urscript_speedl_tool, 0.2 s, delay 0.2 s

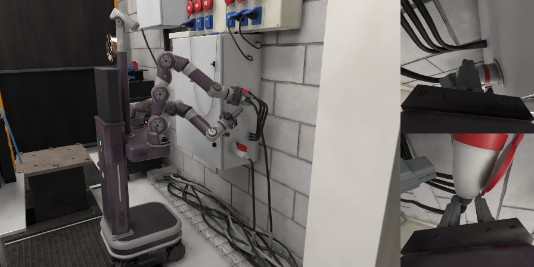R 260 275 1557, 87 33 36, 25 -94 25, 32. L 219 334 1607, 74 -50 46, -67 -40 63, 0. Camera 1271, -1 28 96, 100 2 0

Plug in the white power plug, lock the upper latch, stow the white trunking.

speedl(in_tool([0.002, -0.021, 0.010, 0.02, 0.01, 0.04]), a=5) # right
rq_move(103) # right
speedl(in_tool([-0.004, 0.000, -0.003, 0.00, 0.00, 0.00]), a=5) # left
rq_move(241) # left
